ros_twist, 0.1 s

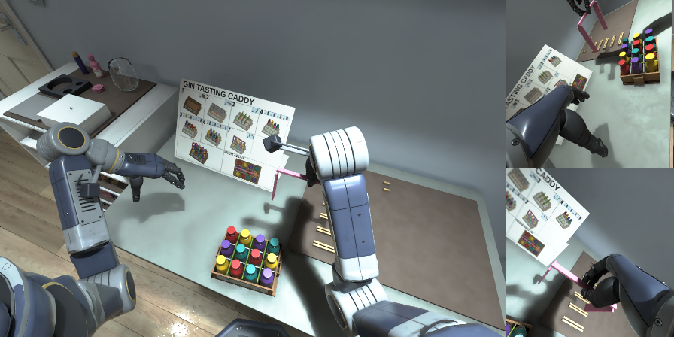R 464 -90 255, 0 0 -100, 98 -21 0, 5, tips 16 35 124, 24 54 125, 7 54 125, -10 42 56, -22 41 51. L 427 300 183, 0 0 -100, -50 87 0, 96, tips 15 12 123, 21 -106 124, 4 -106 125, -13 -107 122, -28 -104 102. Base. Camera 109 10 710, 63 8 -78, 12 -99 0

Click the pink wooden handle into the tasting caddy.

right_twist: {linear: {x: -0.103, y: 0.113, z: 0.007}, angular: {x: 0.04, y: 0.01, z: 0.05}}
right_gripper: {position: 0.000}
right_thumb: {thumb_x: 0.000, thumb_y: 0.000, thumb_z: 0.000}
right_index: {index_x: 0.000, index_y: 0.000, index_z: 0.000}
right_middle: {middle_x: 0.000, middle_y: 0.000, middle_z: 0.000}
right_ring: {ring_x: 0.000, ring_y: 0.000, ring_z: 0.000}
right_little: {little_x: 0.000, little_y: 0.000, little_z: 0.000}
left_twist: {linear: {x: 0.000, y: 0.000, z: 0.000}, angular: {x: 0.00, y: 0.00, z: 0.00}}
left_gripper: {position: 0.096}
left_thumb: {thumb_x: 0.000, thumb_y: 0.000, thumb_z: 0.000}
left_index: {index_x: 0.000, index_y: 0.000, index_z: 0.000}
left_middle: {middle_x: 0.000, middle_y: 0.000, middle_z: 0.000}
left_ring: {ring_x: 0.000, ring_y: 0.000, ring_z: 0.000}
left_little: {little_x: 0.000, little_y: 0.000, little_z: 0.000}
cmd_vel: {linear: {x: 0.000, y: 0.000}, angular: {z: 0.00}}
